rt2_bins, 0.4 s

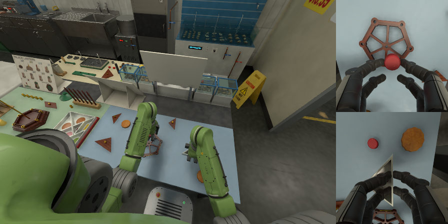R 348 -65 966, 0 -1 -100, -100 2 0, 0, tips 19 -5 145, 18 7 145, -18 7 145, -18 -6 146. L 417 194 970, 0 -1 -100, 100 0 0, 28, tips 19 22 147, 18 -22 147, -18 -20 146, -18 19 146. Base. Camera 104 18 1662, 59 14 -79, 24 -97 0

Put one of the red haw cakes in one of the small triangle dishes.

0 123 132 129 128 128 131 255 128 128 128 128 128 128 128 128 128 128 128 128 129 132 129 128 128 128 228 128 128 128 128 128 128 128 128 128 128 129 128 128 128 128
